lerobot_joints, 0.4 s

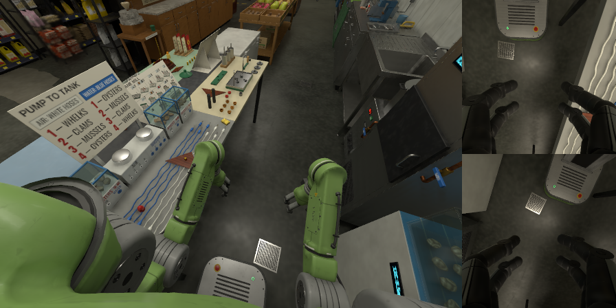R joints -1 -32 65 84 107 162 -2, 401 -192 1000, 0 0 -100, -34 94 0, 54, tips 18 -35 147, 18 35 147, -18 35 146, -18 -35 146. L joints -7 -37 71 81 113 156 30, 392 160 1002, 0 0 -100, -1 100 0, 63, tips 18 39 147, 18 -39 147, -18 -39 147, -18 39 147. Torso joints 820. Base. Camera 102 18 1659, 59 15 -79, 24 -97 0
{"right_j1.pos": -0.9, "right_j2.pos": -31.6, "right_j3.pos": 64.7, "right_j4.pos": 84.4, "right_j5.pos": 107.3, "right_j6.pos": 162.5, "right_j7.pos": -1.9, "right_grip.pos": 43, "right_thumb_x.pos": 18.0, "right_thumb_y.pos": -35.2, "right_thumb_z.pos": 146.9, "right_index_x.pos": 18.4, "right_index_y.pos": 35.2, "right_index_z.pos": 146.7, "right_middle_x.pos": -18.4, "right_middle_y.pos": 34.7, "right_middle_z.pos": 146.4, "right_ring_x.pos": -18.4, "right_ring_y.pos": -34.6, "right_ring_z.pos": 146.3, "left_j1.pos": -7.2, "left_j2.pos": -36.9, "left_j3.pos": 71.2, "left_j4.pos": 81.5, "left_j5.pos": 112.6, "left_j6.pos": 156.2, "left_j7.pos": 30.5, "left_grip.pos": 50, "left_thumb_x.pos": 18.2, "left_thumb_y.pos": 39.4, "left_thumb_z.pos": 146.5, "left_index_x.pos": 18.4, "left_index_y.pos": -39.5, "left_index_z.pos": 146.8, "left_middle_x.pos": -18.4, "left_middle_y.pos": -39.2, "left_middle_z.pos": 146.9, "left_ring_x.pos": -18.4, "left_ring_y.pos": 39.3, "left_ring_z.pos": 147.0, "t1.pos": 819.9, "forward.pos": 0.0, "left.pos": 0.0, "turn_left.pos": 0.0}

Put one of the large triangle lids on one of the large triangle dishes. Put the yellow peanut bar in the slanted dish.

{"right_j1.pos": -1.2, "right_j2.pos": -31.9, "right_j3.pos": 65.0, "right_j4.pos": 84.6, "right_j5.pos": 107.1, "right_j6.pos": 162.6, "right_j7.pos": -1.8, "right_grip.pos": 43, "right_thumb_x.pos": 18.1, "right_thumb_y.pos": -34.9, "right_thumb_z.pos": 147.0, "right_index_x.pos": 18.4, "right_index_y.pos": 34.9, "right_index_z.pos": 146.6, "right_middle_x.pos": -18.4, "right_middle_y.pos": 35.0, "right_middle_z.pos": 146.4, "right_ring_x.pos": -18.4, "right_ring_y.pos": -34.5, "right_ring_z.pos": 146.4, "left_j1.pos": -7.0, "left_j2.pos": -37.2, "left_j3.pos": 71.2, "left_j4.pos": 81.8, "left_j5.pos": 112.7, "left_j6.pos": 156.1, "left_j7.pos": 30.3, "left_grip.pos": 50, "left_thumb_x.pos": 18.2, "left_thumb_y.pos": 39.8, "left_thumb_z.pos": 146.5, "left_index_x.pos": 18.4, "left_index_y.pos": -39.8, "left_index_z.pos": 146.8, "left_middle_x.pos": -18.4, "left_middle_y.pos": -39.1, "left_middle_z.pos": 147.0, "left_ring_x.pos": -18.4, "left_ring_y.pos": 39.3, "left_ring_z.pos": 147.1, "t1.pos": 819.9, "forward.pos": 61.3, "left.pos": -61.1, "turn_left.pos": 8.9}
